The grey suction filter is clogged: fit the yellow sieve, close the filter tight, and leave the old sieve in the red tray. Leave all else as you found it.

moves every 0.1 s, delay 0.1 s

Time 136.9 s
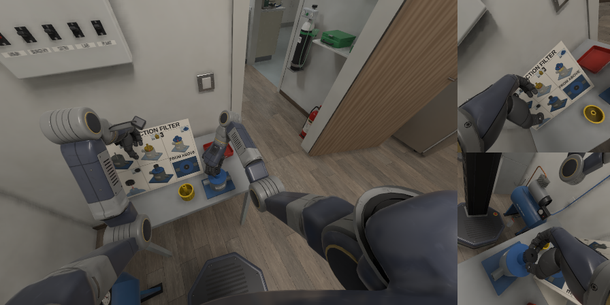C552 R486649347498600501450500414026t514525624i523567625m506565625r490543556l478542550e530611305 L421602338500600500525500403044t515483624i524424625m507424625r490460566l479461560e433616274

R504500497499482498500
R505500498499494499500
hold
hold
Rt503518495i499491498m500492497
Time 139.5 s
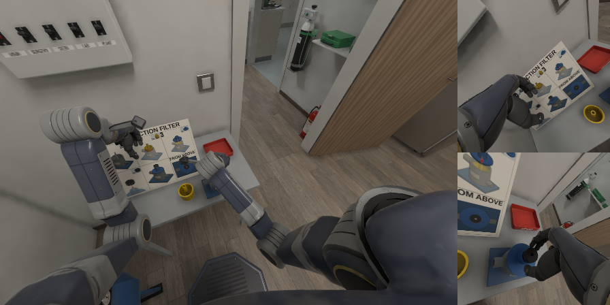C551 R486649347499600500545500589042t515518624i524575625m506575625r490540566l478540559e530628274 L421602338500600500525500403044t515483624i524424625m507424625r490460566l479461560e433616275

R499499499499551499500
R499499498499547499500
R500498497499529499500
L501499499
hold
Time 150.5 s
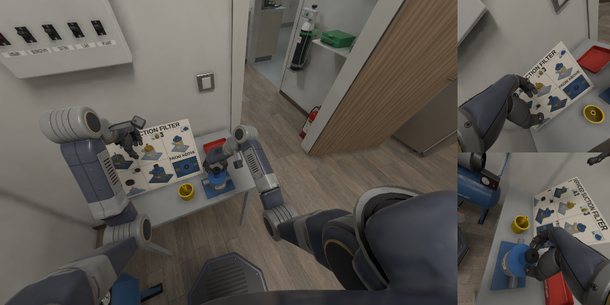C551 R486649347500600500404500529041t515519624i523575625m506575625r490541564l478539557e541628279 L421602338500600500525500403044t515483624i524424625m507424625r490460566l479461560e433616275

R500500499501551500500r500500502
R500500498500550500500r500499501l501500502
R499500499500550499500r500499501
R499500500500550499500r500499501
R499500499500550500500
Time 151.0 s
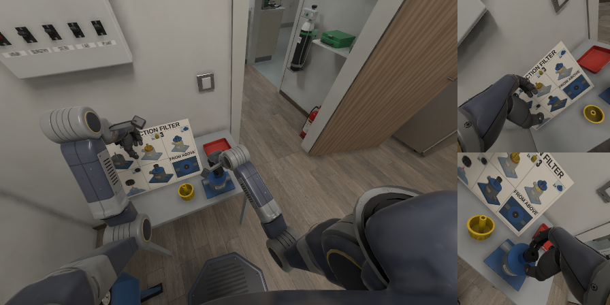C551 R486649347500600499461501592041t515519624i523575625m506575625r490540566l479539559e541631269 L421601338500600500525500403044t515483624i524424625m507424625r490460566l479461560e433616275

R499500499500551499500
R499499499500551499500
R499499499500551499500
R500499499500551499500e461483521
R500499499499551499500
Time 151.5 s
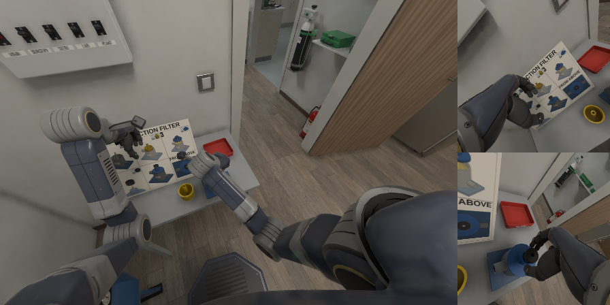C551 R486649347499600500554500584041t515519624i523575625m506575625r490540566l479539559e526625278 L421602338500600500525500403044t515483624i524424625m507424625r490460566l479461560e433616275

R500500498499547499500
R500499498500528499500
R500499498500509500500
hold
hold
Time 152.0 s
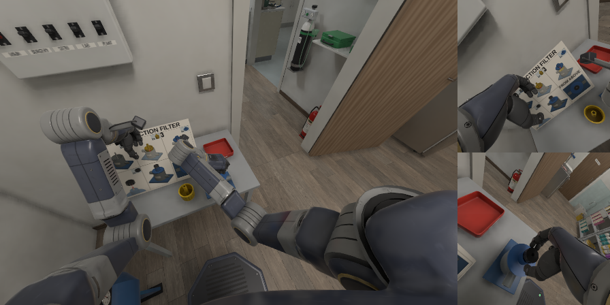C551 R486649347500600500590500543041t515519624i523575625m506575625r490540566l479539559e516620283 L421602338500600500525500403044t515483624i524424625m507424625r490460566l479461560e433616275

R501499499t500504500i500496500m500496500
R501499500t500505500i500495500m500495500
Ri500495500
Rt500504500i500495500m500495500
Rt500501500i500499500m500495500
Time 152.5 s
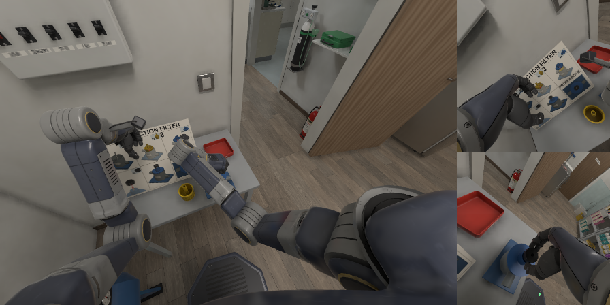C551 R486649347500600500590500543032t515523624i523570626m506570625r490540566l479539559e516620283 L421602338500600500525500403044t515483624i524424625m507424625r490460566l479461560e433616275

R501499499500497500500t500499500i500499500m499500500
R501500500500479500500t500506499i500496499m500498499r500500499l500500499
R501500500500459500500t501513497i499493498m500496498r500500497l500500497
R501499498500451500500t501513497m500494498
R501499498500449500500r500500497l501500497
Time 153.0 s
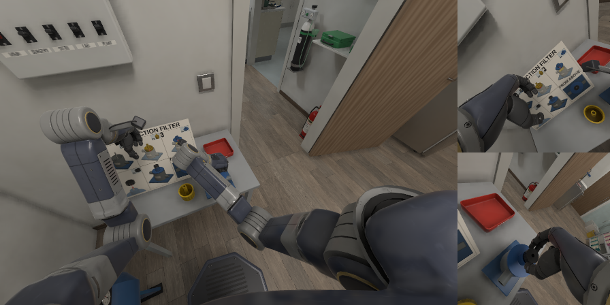C551 R486649347500600499557500582029t516525624i523569625m506568625r490540564l479539557e527626277 L421602338500600500525500403044t515483624i524424625m507424625r490460566l479461560e433616275

R500499499500449500500t500512497i499492498m500494498r500500497
R500499499500450500500t499514497i499491498m500493498r500500497l501501498
R500499498500450501500r500500497l500500498
R500499498500449501500r500500497l500500498
R500500498500449501500l500500498
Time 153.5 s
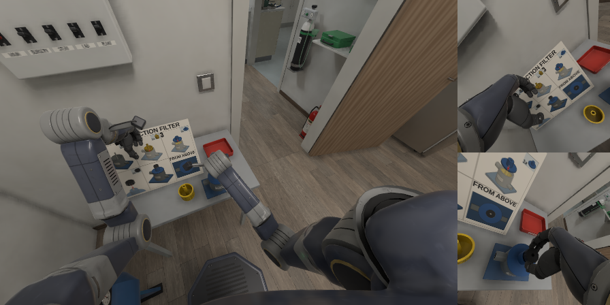C551 R486649347501600499473501596028t516526624i523569625m506568625r490540560l479539554e540631268 L421602338500600500525500403044t515483624i524424625m507424625r490460566l479461560e433616275

R500500498500449501500
R500500499500449501500r500501498l500501499
R500500499500449500500
R500500498500449500500
R500501498499449500500t501515496r499502499l500501499
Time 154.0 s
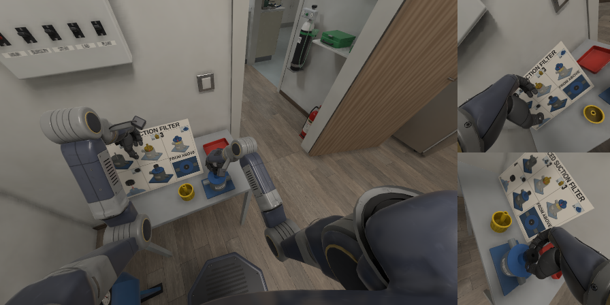C551 R486649347501600501405501531028t515525624i523569625m506568625r491541557l479540552e540628280 L421602338500600500525500403044t515483624i524424625m507424625r490460566l479461560e433616275

R500500498499449500500
R500500498500450500500
R500500498500450500500
R500499498500449500500
R500500499500449500500
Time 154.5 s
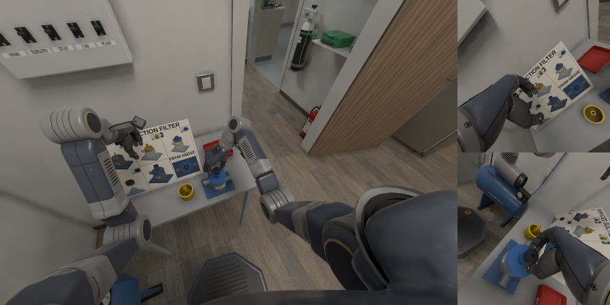C552 R486649347500600501421501439028t514524624i523568625m506567625r490542556l478541551e536615303 L421602338500600500525500403044t515483624i524424625m507424625r490460566l479461560e433616274

R501500499499454500500
R501500499499472500500
R501500499t501511498i500495499m500497499r500501499l500501500
R501500498501499501500
Rt501513497m500496499
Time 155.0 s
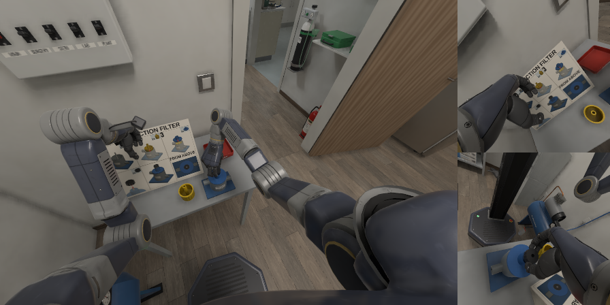C552 R486649347500600500464500407028t515524624i523568625m506567625r490543556l478542551e532606310 L421602338500600500525500403044t515483624i524424625m507424625r490460566l479461560e433616274

R501500499500500500500t501515496i499494498m500495498
Rt502516496i499493498m500494498
hold
Rt501512498i500494499m500495499
Rt500504500i500498500m500498500
Rt500499500i500501500m500501500
Rt500498500i500502500m500502500
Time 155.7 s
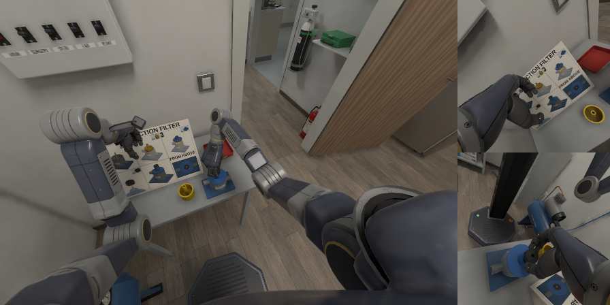C551 R486649347500600500464500407031t515523624i524569625m506568625r490543556l478542551e532606311 L421602338500600500525500403044t515483624i524424625m507424625r490460566l479461560e433616275

R501499499500503500500t500497500i500504500m500504500
R500499499500522500500t500497500i500504500m500504500
R500500499500541500500
R501500499500549500500i500502500m500503500r500498504l501498503
R501499499501550500500r500499503l501497504
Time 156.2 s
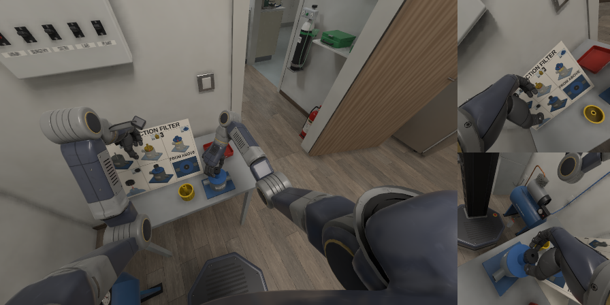C552 R486649347500600500423500437039t515520624i524574625m506573625r490542557l478542552e537616301 L421602338500600500525500403044t515483624i524424625m507424625r490460566l479461560e433616274

R501499499501550500500r500498506l500499503
R500499498500551500500r500499504l500500502
R500500498500551500500l500500502
R500500499500550500500r500500502
R500500499500550500500r500500502l500500502
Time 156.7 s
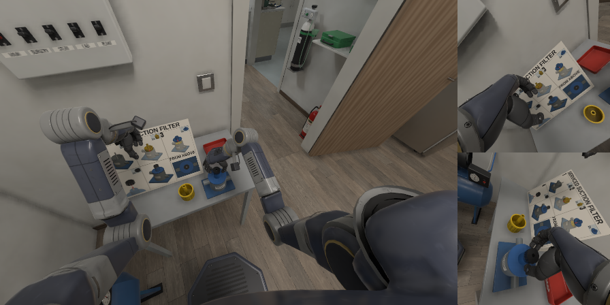C551 R486649347501600500404501529040t515519624i524574625m506574625r490540563l478540556e541628279 L421602338500600500525500403044t515483624i524424625m507424625r490460566l479461560e433616275

R500500499500550500500r500500502
R500499499501550500500i500501500r500500502l500500502
R499499499501550500500r500500502
R499499499500550500500l501500501
R500500499500550499500
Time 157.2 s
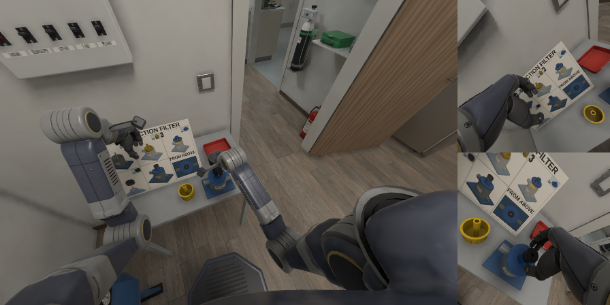C551 R486649347500600500470500595040t515519624i524575625m506574625r490540566l478540559e541631269 L421602338500600500525500403044t515483624i524424625m507424625r490460566l479461560e433616275

R500500499500551499500l501499501
R499500500500551499500
R499499500500551499500
R500499499499551499500
R500499498499550499500
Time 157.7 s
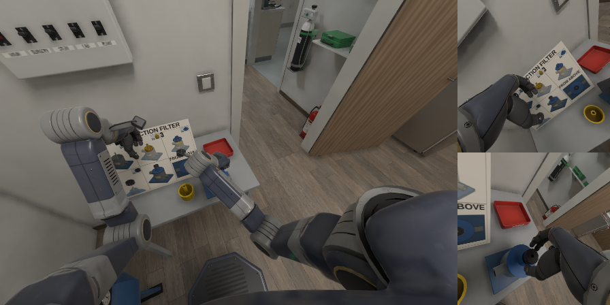C551 R486649348499600500562500578040t515519624i524575625m506574625r490540566l479539560e526625279 L421602338500600500525500403044t515483624i524424625m507424625r490460566l479461560e433616275

R500498498499547499500
R500498498499529499500
hold
R501499498500501500500
hold
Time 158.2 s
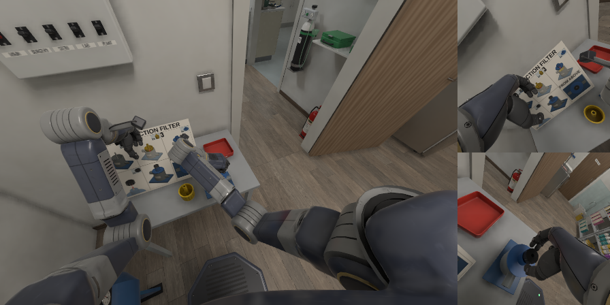C551 R486648347500600500590500543040t515519624i524575625m506574625r490540566l479539560e516619284 L421602338500600500525500403044t515483624i524424625m507424625r490460566l479461560e433616275

hold
R500500499t500504500i500496500m500496500
Rt500505500i500495500m500495500
Rt500505500i500495500m500495500
Rt500504500i500495500m500495500
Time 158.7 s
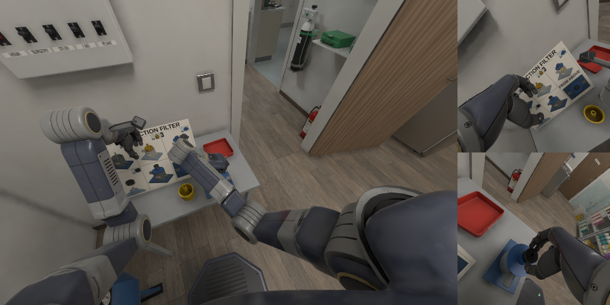C551 R486649347500600500590500543031t515523625i524570625m506570625r490540566l479539560e516619284 L421602338500600500525500403044t515483624i524424625m507424625r490460566l479461560e433616275

Rt500499500i500495500m500498500
R501500499500497500500t501505499i499498500m500498499r500500499
R500500499500479500500t501513497i499496499m500495498r500500497l500500498
R500500500500459500500t501519495i499493498m500493497
R501500500500451501500t501516496r500500497l501500497
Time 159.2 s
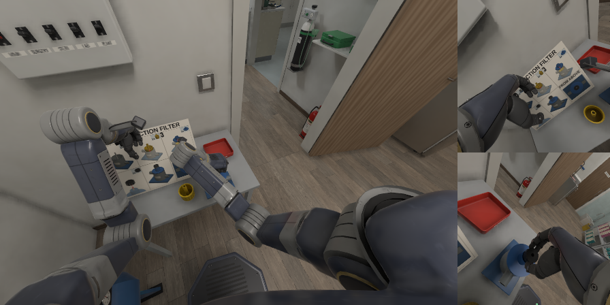C551 R486649347501600499572500570028t515525624i523569626m506568625r490540564l479539558e523624280 L421602338500600500525500403044t515483624i524424625m507424625r490460566l479461560e433616275

R501499500500449501500t501517496i499491498m500492498r500500497
R501499500500449500500m500492498r500500497l501501497
R500500500500450500500r500500497
R499500499501450500500r500500497l500500498
R499499498501449500500r500501497l500500498
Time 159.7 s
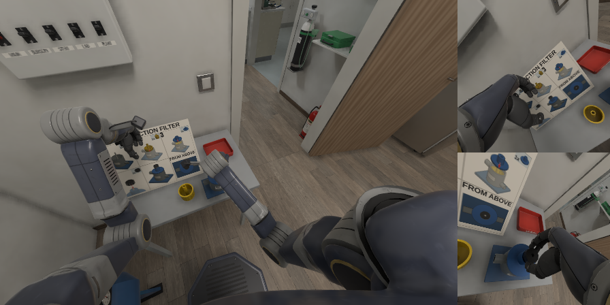C551 R486649348501600499483501598028t515525624i523568625m506567625r490540560l479540554e539630270 L421602338500600500525500403044t515483624i524424625m507424625r490460566l479461560e433616275

R499500498500449500500
R499500498500449501500
R500500498500449501500r499501498l500501499
R500500498500449500500
R499500498500449500500
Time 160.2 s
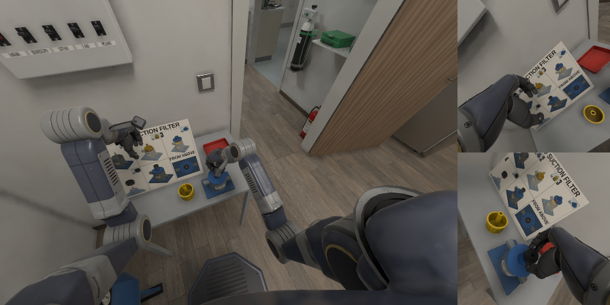C551 R486649347501600500409501541028t515525624i523569625m506568625r490541557l478541552e541629277 L421602338500600500525500403044t515483624i524424625m507424625r490460566l479461560e433616275

R499501498500449500500r500502499l500501499
R500501498500449500500
R500501498499449500500e490477542
R499501498499449500500
R499501498500449500500
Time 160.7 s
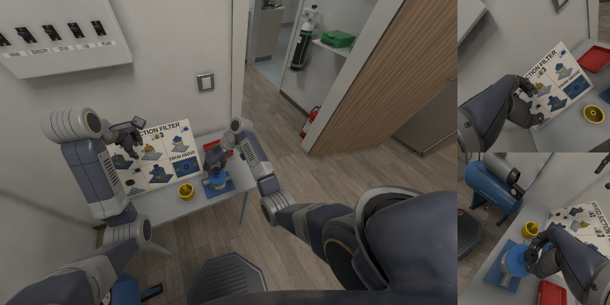C552 R486649347500600500421500439028t515525624i523568625m506567625r490543556l478542551e537618299 L421602338500600500525500403044t515483624i524424625m507424625r490460566l479461560e433616274

R500500498500449500500
R500500498500453500500
R500500498500472500500
R500500498500491500500
hold
